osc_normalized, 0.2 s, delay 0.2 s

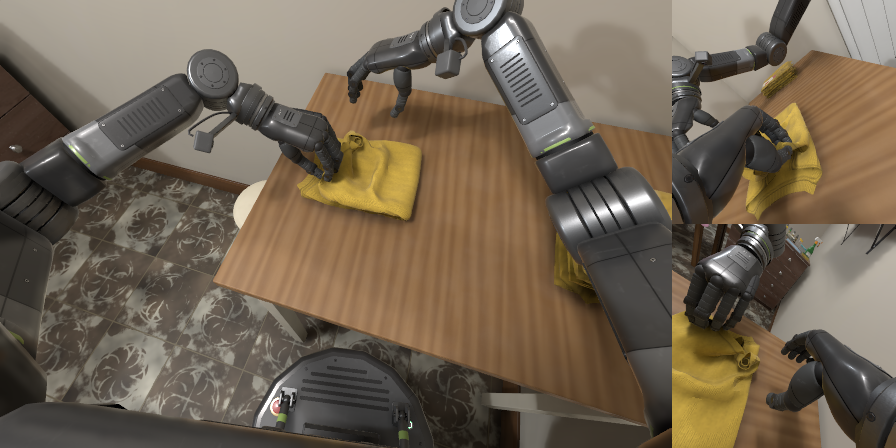R 623 -3 97, 5 15 -99, 28 95 16, 67, tips 15 6 124, 21 88 126, 4 88 125, -13 89 122, -28 90 109. L 480 81 51, -5 -35 -94, 15 92 -35, 0, tips 16 -43 122, 20 -57 125, 4 -56 124, -13 -53 122, -28 -55 109. Base. Camera 141 10 477, 48 7 -87, 12 -99 -2

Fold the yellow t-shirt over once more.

[-0.054, 0.052, -0.045, 0.025, -0.011, -0.001, -0.40, 0.000, 0.000, 0.000, 0.000, 0.000, 0.000, 0.000, 0.000, 0.000, 0.000, 0.000, 0.000, 0.000, 0.000, 0.000, 0.006, 0.030, -0.016, -0.029, 0.011, -0.001, 1.00, 0.000, 0.000, 0.000, 0.000, 0.000, 0.000, 0.000, 0.000, 0.000, 0.000, 0.000, 0.000, 0.000, 0.000, 0.000, 0.000, 0.000, 0.000]
